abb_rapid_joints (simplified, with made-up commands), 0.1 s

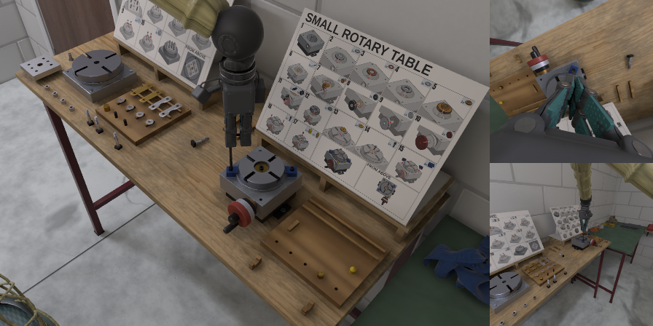R joints 125 -16 -55 104 -122 63 155, 680 -501 1044, 0 0 -100, 69 72 0, 4. Torso joints 655. Base. Camera 181 -946 1650, 53 45 -71, 65 -76 0
MoveAbsJ [125.4,-16.0,-54.8,103.7,-121.5,62.8,155.0], v10, fine, tool0;
g_MoveTo 4.0;
Set_torso [655.2];
Set_base [0.0,0.0,0.0];

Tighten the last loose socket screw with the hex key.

MoveAbsJ [127.2,-15.0,-52.1,103.7,-123.8,60.7,142.4], v150, fine, tool0;
g_MoveTo 0.0;
Set_torso [656.3];
